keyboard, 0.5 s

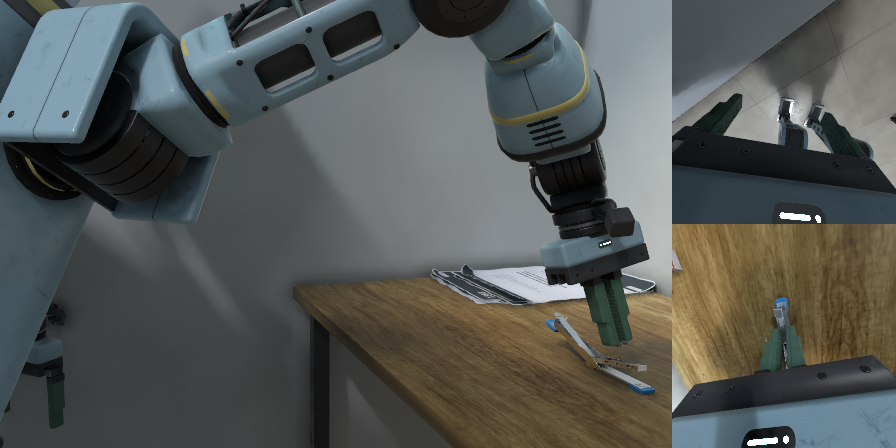R 327 246 817, 26 96 -13, -92 20 -34, 8. L -485 460 1087, 0 100 0, 89 0 -46, 110. Camera 1055, 0 14 99, 100 0 0

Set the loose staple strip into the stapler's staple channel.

R> d5 f11 w8 l1 x3
